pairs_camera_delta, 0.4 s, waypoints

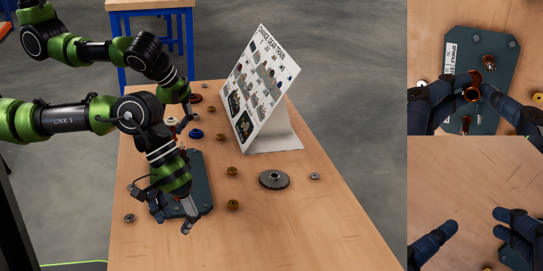R -58 170 805, 2 84 54, -76 -34 55, 40, tips 0 -29 145, 12 28 147, -12 28 146. L -81 -17 1096, -3 84 54, 98 -8 18, 6, tips 0 12 145, 12 -12 146, -12 -10 146. Base. Camera 698, -2 -85 -53

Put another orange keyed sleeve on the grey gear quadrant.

R: position x=-1 y=+20 z=-34 rotation rx=-0.1 ry=+6.2 rz=+4.0 grip=+1 thumb thumb_x=+0 thumb_y=+0 thumb_z=+0 index index_x=+0 index_y=+0 index_z=+0 middle middle_x=+0 middle_y=+0 middle_z=+0 | L: position x=+7 y=+23 z=-25 rotation rx=-0.3 ry=+5.2 rz=+3.7 grip=-6 thumb thumb_x=+0 thumb_y=-12 thumb_z=-5 index index_x=+0 index_y=+15 index_z=-7 middle middle_x=+0 middle_y=+8 middle_z=-3 | base forward=+0 left=+0 turn_left=+0.0
